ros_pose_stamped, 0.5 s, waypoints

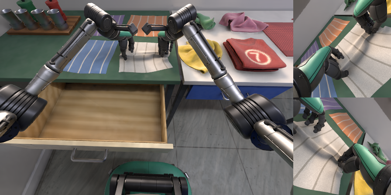R 670 -49 794, 1 0 -100, 98 20 1, 0, tips 15 37 123, 22 48 125, 4 46 125, -12 47 122, -27 49 109. L 665 114 795, 0 -1 -100, -95 32 0, 50, tips 15 -16 125, 21 -76 126, 4 -86 125, -12 -61 122, -28 -60 109. Base. Camera 197 3 1152, 52 3 -85, 4 -100 -1
right_pose: {position: {x: 0.6701, y: -0.0487, z: 0.7940}, orientation: {x: 0.631, y: 0.775, z: 0.002, w: 0.005}}
right_gripper: {position: 0.0000}
right_thumb: {thumb_x: 0.0150, thumb_y: 0.0371, thumb_z: 0.1233}
right_index: {index_x: 0.0215, index_y: 0.0477, index_z: 0.1248}
right_middle: {middle_x: 0.0040, middle_y: 0.0457, middle_z: 0.1245}
right_ring: {ring_x: -0.0124, ring_y: 0.0473, ring_z: 0.1219}
right_little: {little_x: -0.0272, little_y: 0.0487, little_z: 0.1094}
left_pose: {position: {x: 0.6651, y: 0.1138, z: 0.7950}, orientation: {x: 0.585, y: -0.811, z: 0.002, w: 0.002}}
left_gripper: {position: 0.0501}
left_thumb: {thumb_x: 0.0146, thumb_y: -0.0158, thumb_z: 0.1247}
left_index: {index_x: 0.0208, index_y: -0.0761, index_z: 0.1257}
left_middle: {middle_x: 0.0038, middle_y: -0.0856, middle_z: 0.1251}
left_ring: {ring_x: -0.0123, ring_y: -0.0612, ring_z: 0.1218}
left_little: {little_x: -0.0276, little_y: -0.0602, little_z: 0.1092}
base: {forward: 0.0000, left: 0.0000, turn_left: 0.000}

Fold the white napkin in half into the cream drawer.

right_pose: {position: {x: 0.6709, y: -0.0486, z: 0.7923}, orientation: {x: 0.632, y: 0.775, z: 0.001, w: 0.004}}
right_thumb: {thumb_x: 0.0199, thumb_y: 0.0721, thumb_z: 0.1050}
right_index: {index_x: 0.0179, index_y: 0.0260, index_z: 0.1135}
right_middle: {middle_x: 0.0052, middle_y: 0.0361, middle_z: 0.1190}
right_ring: {ring_x: -0.0124, ring_y: 0.0474, ring_z: 0.1220}
right_little: {little_x: -0.0278, little_y: 0.0482, little_z: 0.1094}
left_pose: {position: {x: 0.6654, y: 0.1146, z: 0.7894}, orientation: {x: 0.585, y: -0.811, z: -0.001, w: 0.004}}
left_gripper: {position: 0.0000}
left_thumb: {thumb_x: 0.0186, thumb_y: -0.0572, thumb_z: 0.1113}
left_index: {index_x: 0.0203, index_y: -0.0540, index_z: 0.1201}
left_middle: {middle_x: 0.0038, middle_y: -0.0729, middle_z: 0.1231}
left_ring: {ring_x: -0.0124, ring_y: -0.0734, ring_z: 0.1220}
left_little: {little_x: -0.0276, little_y: -0.0753, little_z: 0.1092}
base: {forward: 0.0001, left: 0.0000, turn_left: 0.000}
